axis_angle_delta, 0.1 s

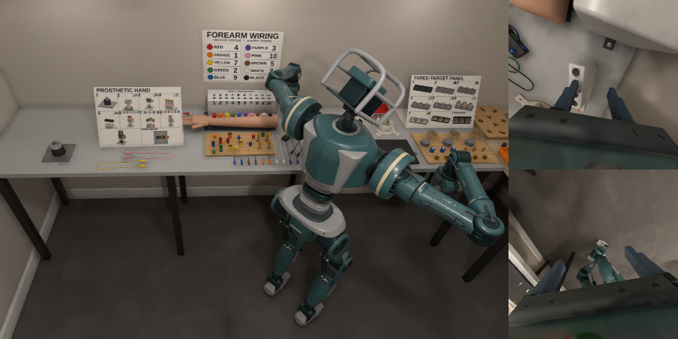R 290 -344 1023, 0 0 -100, -71 -70 0, 110. L 468 602 889, 0 -3 -100, 56 83 -3, 54. Base. Camera -983 -497 2120, 52 48 -71, 72 -69 6

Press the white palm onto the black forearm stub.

right position: 0.0 0.0 0.0
left position: 0.0 -0.4 -0.1; rotation: 0.45 0.01 0.89 2.2; gripper: 5.4
base: 0.0 0.0 0.0
